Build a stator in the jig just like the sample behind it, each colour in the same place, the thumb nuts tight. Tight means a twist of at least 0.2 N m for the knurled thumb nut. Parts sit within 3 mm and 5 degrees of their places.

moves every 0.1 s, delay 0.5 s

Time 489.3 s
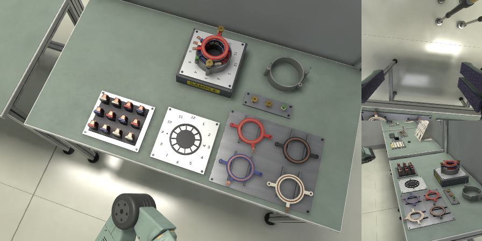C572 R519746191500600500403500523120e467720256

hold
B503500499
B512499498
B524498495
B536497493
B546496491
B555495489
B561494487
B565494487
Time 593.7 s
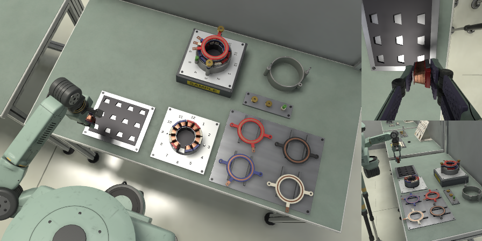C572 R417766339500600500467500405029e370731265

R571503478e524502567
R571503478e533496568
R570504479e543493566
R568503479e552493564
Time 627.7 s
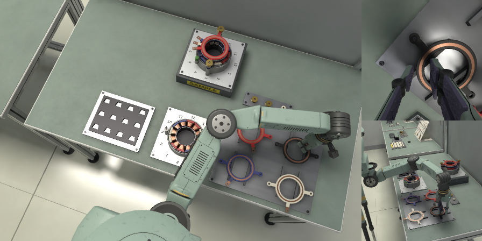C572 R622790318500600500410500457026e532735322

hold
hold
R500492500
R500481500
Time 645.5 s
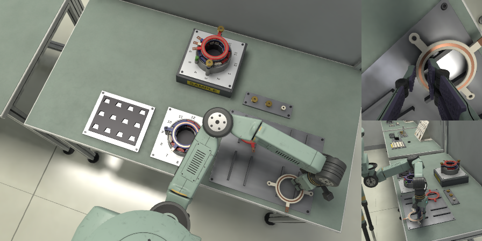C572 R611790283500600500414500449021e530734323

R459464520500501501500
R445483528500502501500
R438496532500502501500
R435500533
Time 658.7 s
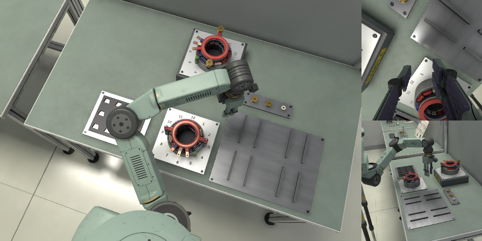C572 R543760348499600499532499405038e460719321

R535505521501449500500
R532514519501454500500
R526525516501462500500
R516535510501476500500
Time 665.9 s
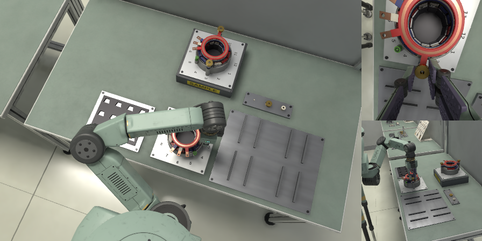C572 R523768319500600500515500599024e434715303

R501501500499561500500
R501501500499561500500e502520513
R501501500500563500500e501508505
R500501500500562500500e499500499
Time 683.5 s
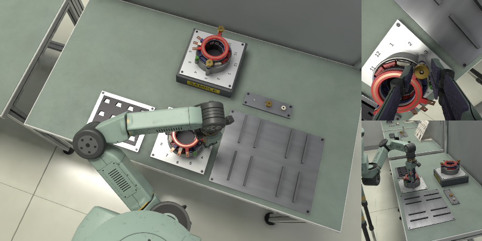C572 R523769320500600500549500413032e434722307

R500500500500440500500e501500501
R500500500500439500500e501504503
R500500499500441500500e500494496
R500500499500450500500
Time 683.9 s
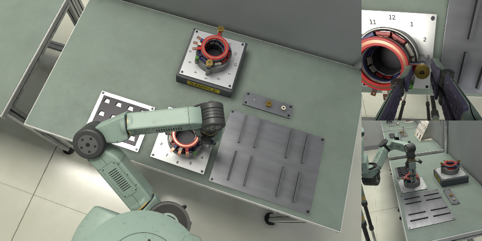C572 R523769320500600500598500483032e434722307

R500499500500466500486
R500500500500493500500e500498498
R500500500500519500500
R500500500500540500500
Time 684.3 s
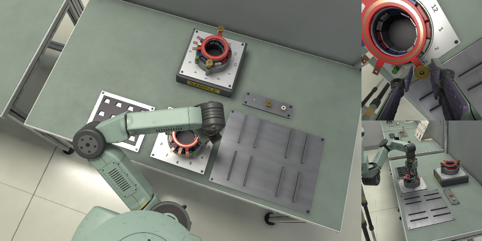C572 R523769320500600500576500565032e434722307

R500500500500554500500
R500500500500561500493
R500500500499561500500e504523515
R500500500499560500500e501508505
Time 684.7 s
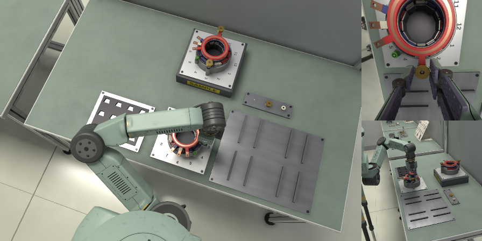C572 R523769319500600500538500592025e434717304

R500500500500562500500e500500500
R500500500500562500500e501501501
R500500500500561500500e501501501
R500500500500562500500e500498499
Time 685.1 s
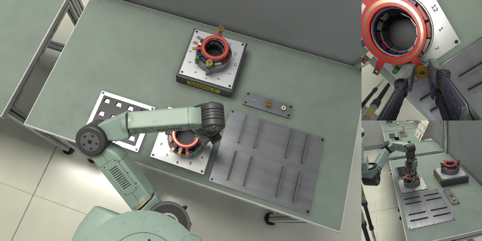C572 R523769319500600500589500546023e435729311

R500500500500561500500e500498499
R500500500500562500500e500498499
R500500500500561500500e501501501
R500500500500561500500e500500500
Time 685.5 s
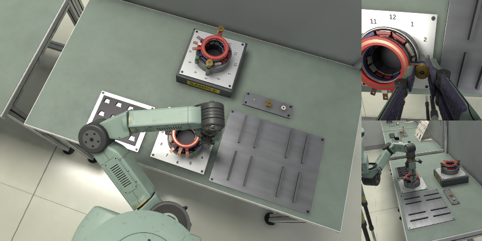C572 R523769320500600500593500462023e436731313

R500500500500562500500e500497498
R500500500500561500500e500498499
R500500500500562500500e501504503
R500500500500562500500e501503502
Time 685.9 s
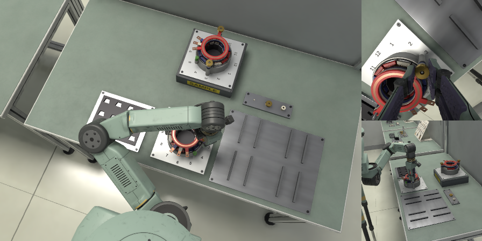C572 R523769320500600500529500404023e436731313

R500500500500561500500e499497498
R500500500500562500500e499499499
R500500500500562500500e500500500
R500500500500562500500e500502501
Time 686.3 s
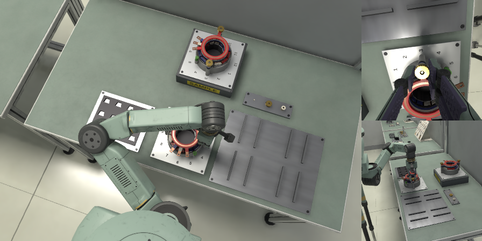C572 R523769320500600500446500416023e436730312

R500500500500562500500e499500500
R500500501500561500500e500501501
R500500501500559500500e501503502
R500500500500549500500
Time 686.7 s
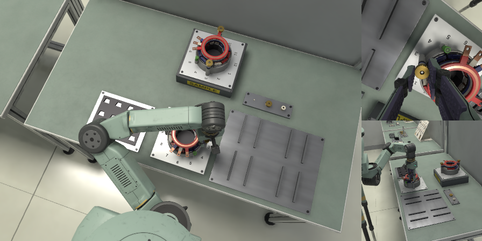C572 R523769319500600500401500488023e436731313

R500500500500536500500
R500500500500520500500
hold
hold
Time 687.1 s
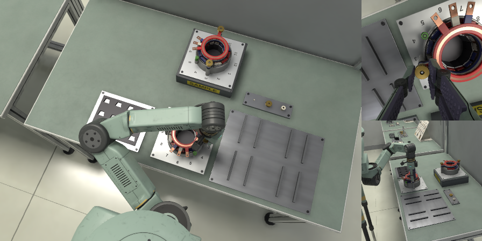C572 R523769319500600500429500570023e436731313

R500500500500488500510
R500500500500474500509e495484490
R500500500500458500500
R500500500500446500500e493467479
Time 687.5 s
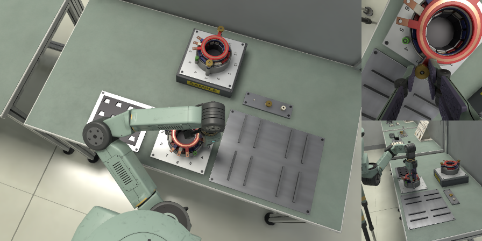C572 R523769319500600500475500597023e437736316

R500500500500441499500
R500500500500439500500e497481487
R500499500500440500500e499498498
R500500501500440500500e500502501
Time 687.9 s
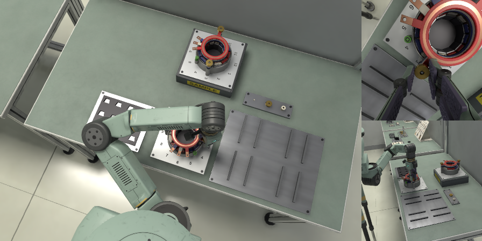C572 R523769319500600500460500591028e437733314

R500500501501439500500e499502501
R500500500500440500500e499497498
R500500500500440500500e499498499
R500500500500439500500e499502501
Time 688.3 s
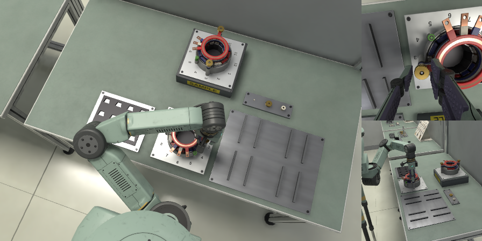C572 R523769319500600500406500533032e435722307

R500500500500439500500e500502501
R500500500500439500500e500500499
R500500500500440500500e500500500
R500500500501440500500e500501501
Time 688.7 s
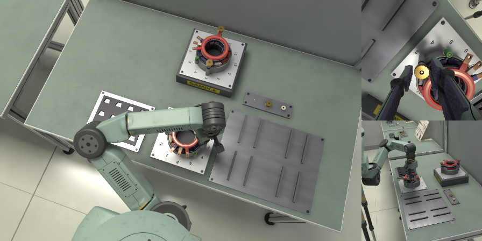C572 R523769320500600500413500450032e435722307

R500500500500440500500e500501501
R500500500500440500500e500502501
R500500500500440500500e500498498
R500500500500440500500e500497498
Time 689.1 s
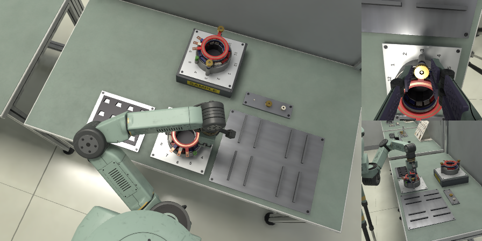C572 R523769320500600500483500401032e435722307

R500499500500440500500e500500500
R500500500500439500500e500505503
R500500500500439500500e500502501
R500500500500442500500e500498499
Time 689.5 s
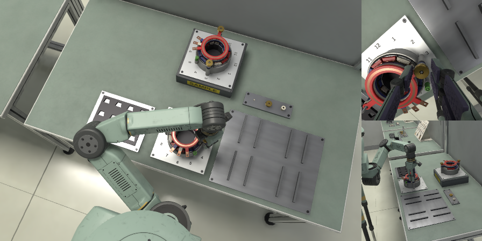C572 R523769320500600500564500423032e434722307

R500500499500451500500e500502502
R500500500500466500482e500503502
R500500500500492500500
R500500500500518500500
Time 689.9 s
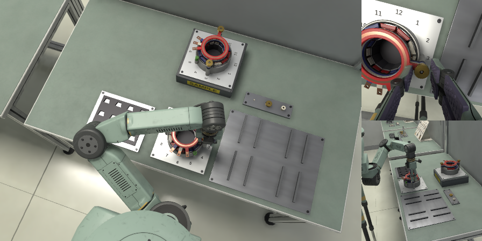C572 R523769320500600500600500499032e434723307

R500500500500540500500
R500500500500554500500e504521514
R500500500500559500500e504515510
R500500500500561500500e502506504
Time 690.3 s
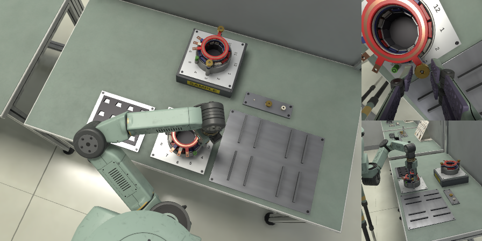C572 R523769320500600500578500562032e434723308

R500500500500560500500e500498499
R500500500500560500500e500497498
R500500500500561500500e501502501
R500500500500561500500e502503502
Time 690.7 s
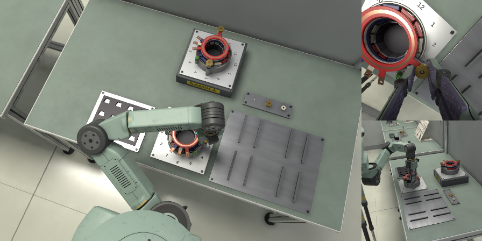C572 R523769320500600500598500521024e435730312

R501500500500559500500e500497499
R500500500500560500500e500496498
R500500500500560500500e501503502
R500500499500561500500e500502501
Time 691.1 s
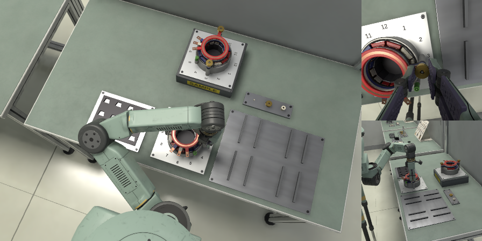C572 R523769320500600500580500440023e435731312

R500500499500560500500e499497498
R500500499500559500500e500497498
R500500500500552500500e501501501
R500500500500541500500e500499500
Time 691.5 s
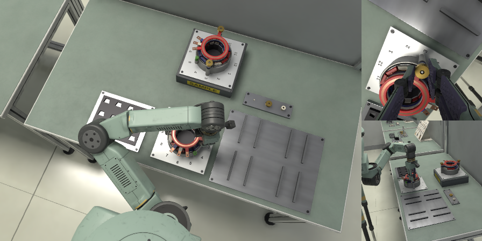C572 R523769320500600500506500400023e435731313

R500500500500532500500e499495497
R500500500500523500500
R500500500500514500500
hold
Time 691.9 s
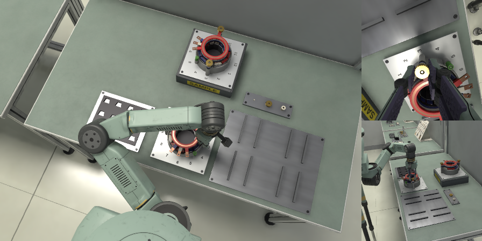C572 R523769320500600500428500430023e436731313

hold
R500500500500508500500
R500500500500517500500e501497499
R500500500500527500500e499496498
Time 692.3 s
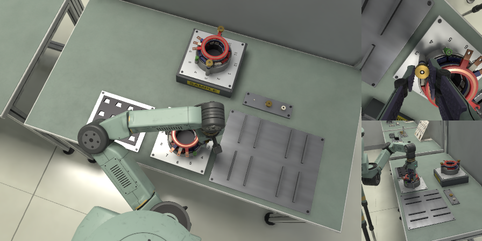C572 R523769320500600500404500472023e435730312

R500500501501533500500e500502501
R500500501500537500500e500502501
R500499501500538500500e500502501
R500499501500539500500e499497498
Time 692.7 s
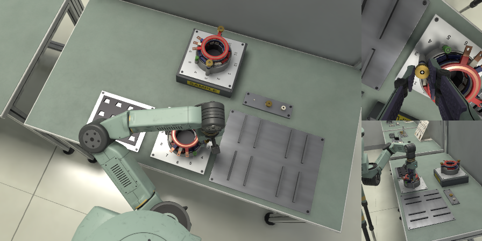C572 R523769319500600500402500479023e436732313

R500499500501537500500e500501501
R500499500501531500500e500499500
R501499501500523500500e499494497
R501499501500514500500
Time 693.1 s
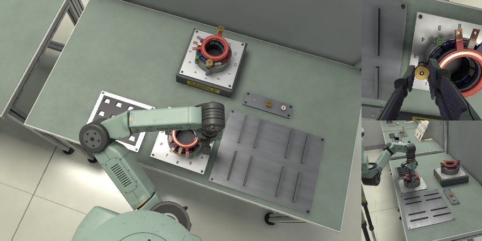C572 R523770319500600500402500522023e436731313

hold
hold
hold
R500499500500500500513
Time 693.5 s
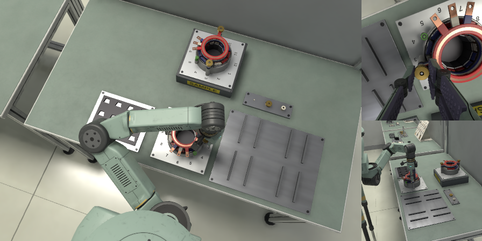C572 R523770319500600500425500566024e436731313

hold
hold
hold
hold
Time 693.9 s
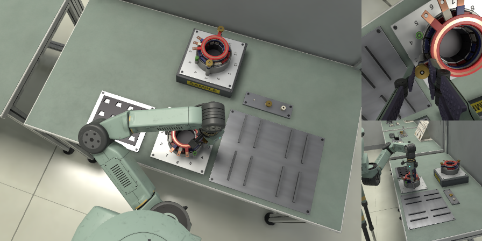C572 R523770319500600500433500574023e436730312

hold
R500494500
R500483500
R505475504500490500503e507479495
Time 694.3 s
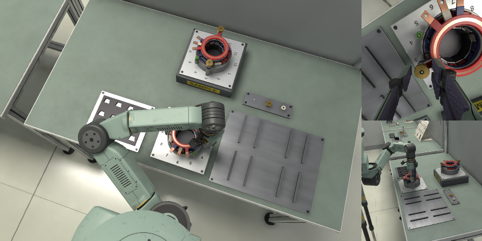C572 R523769319500600500433500574036e436730312

R513474509500473500500e513467492
R521481513500458500500e519468496
R524492515500451500500e523486508
R525499516501448500500e524496515
R525503516501448500500e523501516
